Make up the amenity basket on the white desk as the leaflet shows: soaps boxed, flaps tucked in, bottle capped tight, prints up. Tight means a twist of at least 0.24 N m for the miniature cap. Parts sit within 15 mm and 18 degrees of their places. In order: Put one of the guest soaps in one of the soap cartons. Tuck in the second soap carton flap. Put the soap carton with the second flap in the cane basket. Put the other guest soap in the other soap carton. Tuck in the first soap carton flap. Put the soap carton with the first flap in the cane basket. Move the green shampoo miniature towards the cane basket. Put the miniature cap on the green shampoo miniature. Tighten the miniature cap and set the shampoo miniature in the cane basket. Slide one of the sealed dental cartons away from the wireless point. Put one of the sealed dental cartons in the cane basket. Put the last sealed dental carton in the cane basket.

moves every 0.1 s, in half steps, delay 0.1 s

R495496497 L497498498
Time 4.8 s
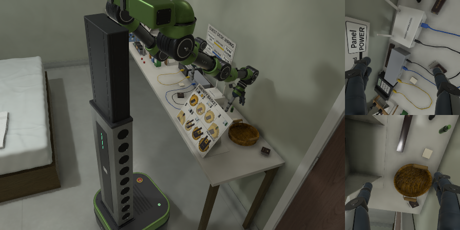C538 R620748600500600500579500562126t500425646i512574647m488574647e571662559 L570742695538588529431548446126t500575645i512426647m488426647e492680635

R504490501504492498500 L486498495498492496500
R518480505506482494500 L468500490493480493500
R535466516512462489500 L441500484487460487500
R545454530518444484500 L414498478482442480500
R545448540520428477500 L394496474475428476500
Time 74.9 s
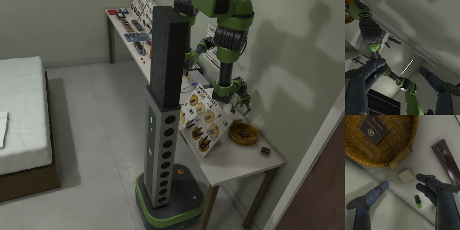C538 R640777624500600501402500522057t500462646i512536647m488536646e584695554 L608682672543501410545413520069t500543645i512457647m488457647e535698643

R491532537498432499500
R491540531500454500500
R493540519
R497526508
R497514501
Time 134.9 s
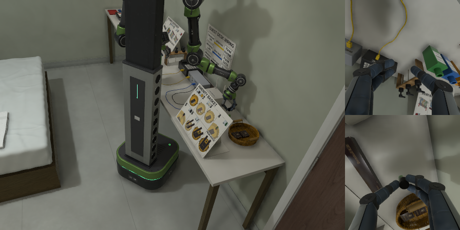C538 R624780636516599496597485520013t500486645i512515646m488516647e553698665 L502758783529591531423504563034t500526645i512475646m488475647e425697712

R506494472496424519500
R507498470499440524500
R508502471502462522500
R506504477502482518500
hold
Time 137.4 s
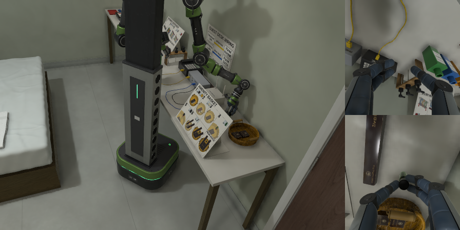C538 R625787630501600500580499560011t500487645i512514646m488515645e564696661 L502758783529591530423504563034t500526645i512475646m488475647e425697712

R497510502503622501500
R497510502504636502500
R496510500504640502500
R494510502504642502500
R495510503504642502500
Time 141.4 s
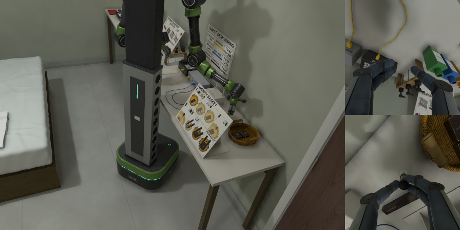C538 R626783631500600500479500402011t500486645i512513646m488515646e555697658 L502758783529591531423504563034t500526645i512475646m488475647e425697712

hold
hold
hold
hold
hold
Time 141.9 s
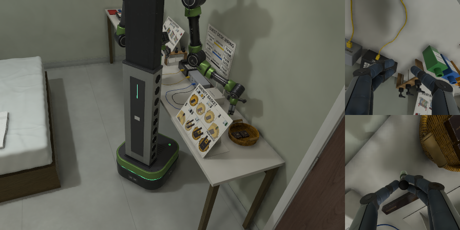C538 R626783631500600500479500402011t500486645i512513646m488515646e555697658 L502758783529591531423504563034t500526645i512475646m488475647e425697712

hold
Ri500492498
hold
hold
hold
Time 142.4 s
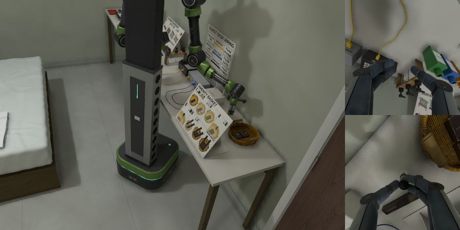C538 R626783631500600500479500402011t500486645i512513646m488515646e555697658 L502758783529591531423504563034t500526645i512475646m488475647e425697712

hold
hold
hold
hold
hold
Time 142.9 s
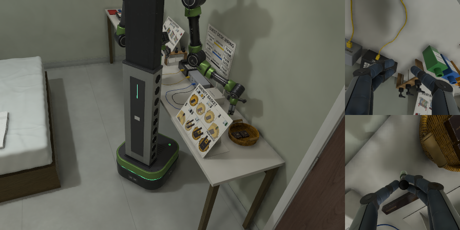C538 R626783631500600500479500402011t500486645i512513646m488515646e555697658 L502758783529591531423504563034t500526645i512475646m488475647e425697712

hold
hold
hold
hold
hold
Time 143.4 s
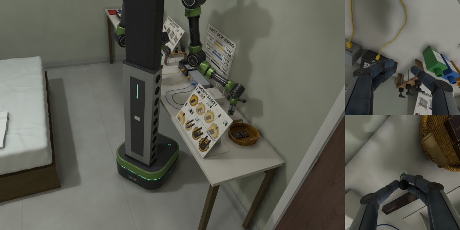C538 R626783631500600500479500402011t500486645i512513646m488515646e555697658 L502758783529591531423504563034t500526645i512475646m488475647e425697712

hold
hold
hold
hold
hold
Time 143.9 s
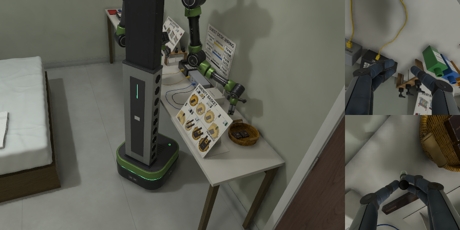C538 R626783631500600500479500402011t500486645i512513646m488515646e555697658 L502758783529591531423504563034t500526645i512475646m488475647e425697712

hold
hold
hold
hold
hold
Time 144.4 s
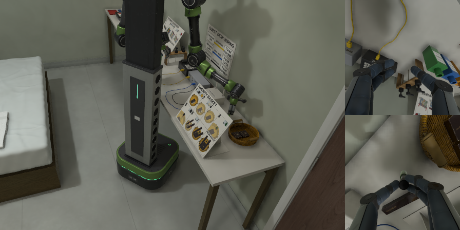C538 R626783631500600500479500402011t500486645i512513646m488515646e555697658 L502758783529591531423504563034t500526645i512475646m488475647e425697712

hold
hold
hold
hold
hold
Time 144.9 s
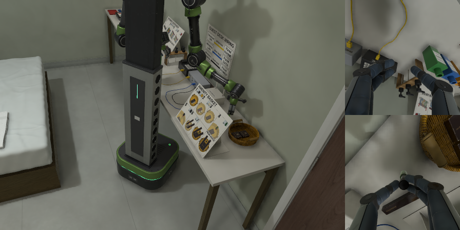C538 R626783631500600500479500402011t500486645i512513646m488515646e555697658 L502758783529591531423504563034t500526645i512475646m488475647e425697712

hold
hold
hold
hold
hold
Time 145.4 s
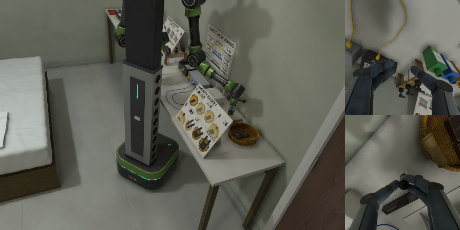C538 R626783631500600500479500402011t500486645i512513646m488515646e555697658 L502758783529591531423504563034t500526645i512475646m488475647e425697712

hold
hold
hold
hold
hold
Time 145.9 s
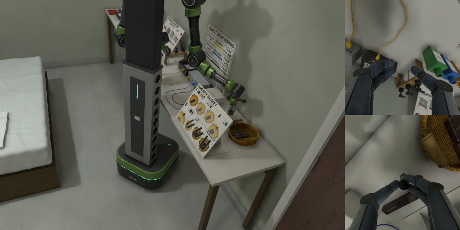C538 R626783631500600500479500402011t500486645i512513646m488515646e555697658 L502758783529591531423504563034t500526645i512475646m488475647e425697712

hold
hold
hold
hold
hold
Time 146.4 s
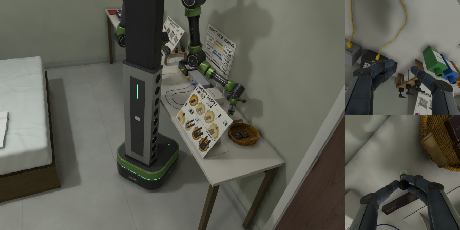C538 R626783631500600500479500402011t500486645i512513646m488515646e555697658 L502758783529591531423504563034t500526645i512475646m488475647e425697712

hold
R496502500498500494500
R494504502497500488500
R491504501494500483500
R491504501493500481500
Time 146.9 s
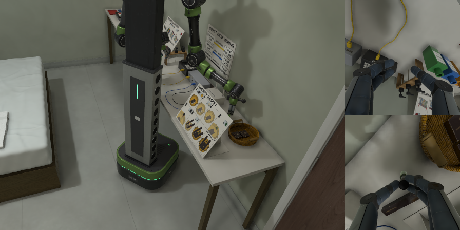C538 R626783631504600499479500402011t500486645i512513646m488515646e552698660 L502758783529591531423504563034t500526645i512475646m488475647e425697712

R492504503491500479500
R492504503494500480500
R494504502495500484500
Ri500491496m500490496
R497500499
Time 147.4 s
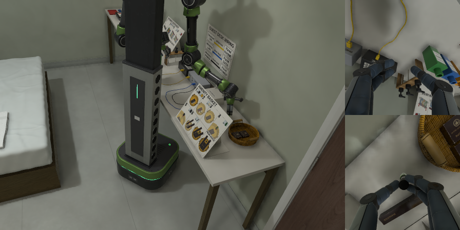C538 R625784631516598495479498402011t500486645i512513646m488515646e546699663 L502758783529591531423504563034t500526645i512475646m488475647e425697712

hold
hold
hold
hold
hold
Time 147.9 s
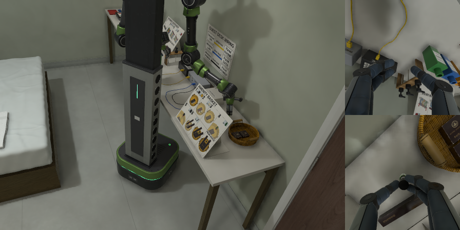C538 R625784631518598494479498402011t500486645i512513646m488515646e546699664 L502758783529591531423504563034t500526645i512475646m488475647e425697712

hold
hold
hold
hold
hold
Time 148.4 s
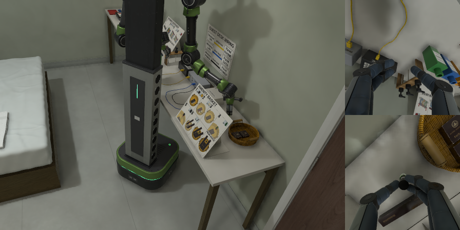C538 R625784631518598494479498402011t500486645i512513646m488515646e546699664 L502758783529591531423504563034t500526645i512475646m488475647e425697712

R500500500
R500502500t500509497i500494498m500492497
R500506500t500508497i500495498m500493497
R500510500t500507497i500496498
R500512500t500506498m500494498
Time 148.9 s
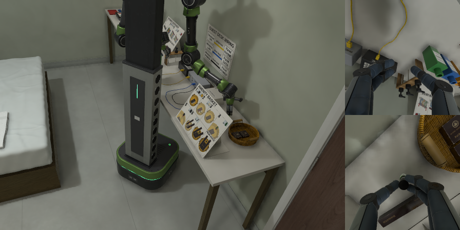C538 R625785631518598494479498402011t500486646i512514646m488515646e546699664 L502758783529591531423504563034t500526645i512475646m488475647e425697712

R500512500
R497512499t500505498i500496498m500495498
R497512499i500497499
hold
hold
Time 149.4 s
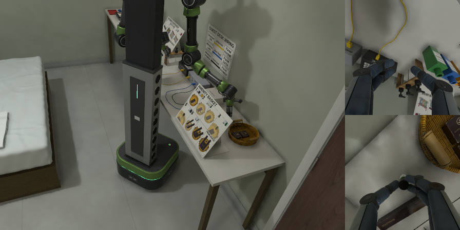C538 R625788631518598494479498402012t500486645i512514646m488515646e547699663 L502758783529591531423504563034t500526645i512475646m488475647e425697712

Rt500505499
hold
Rm500495499
hold
hold
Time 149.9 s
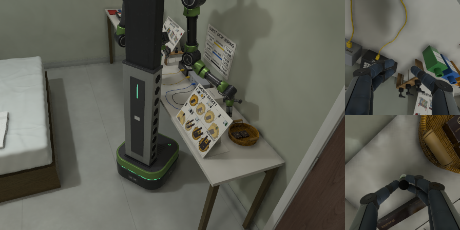C538 R625788631518598494479498402012t500486646i512514646m488516646e547699663 L502758783529591531423504563034t500526645i512475646m488475647e425697712

hold
hold
hold
hold
hold
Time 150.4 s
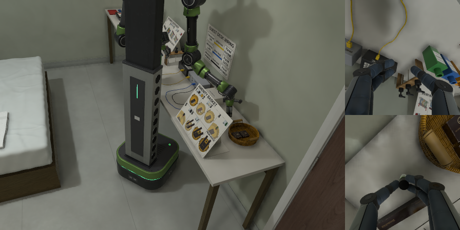C538 R625788631518598494479498402012t500486646i512514646m488516646e547699663 L502758783529591531423504563034t500526645i512475646m488475647e425697712

hold
hold
Rt500504499i500498500m500496499
Rt500501500i500499500m500499500
Rt500499500i500501500m500501500
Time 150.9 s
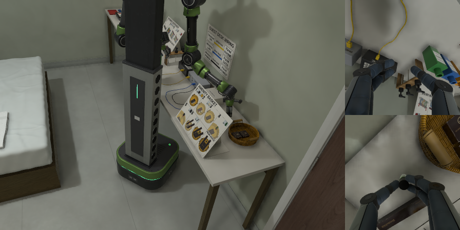C538 R625788631518598494479498402013t500486646i512515646m488516646e547699663 L502758783529591531423504563034t500526645i512475646m488475647e425697712

Rt500498500i500502500m500502500
Rt500496500i500503500m500503500
Rt500495500i500504500m500504500
Rt500490500i500509500m500509500
Ri500507500m500506500
